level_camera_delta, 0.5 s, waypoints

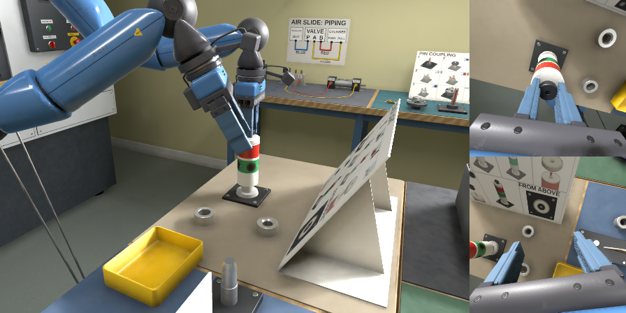R 13 191 563, 48 88 0, -1 0 -100, 80. L 40 262 819, 0 100 0, -33 0 -94, 26. Base. Camera 1296, 1 38 93, 100 -1 0

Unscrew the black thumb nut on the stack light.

R500500500500500500500 L500501500500499500511 B500500500
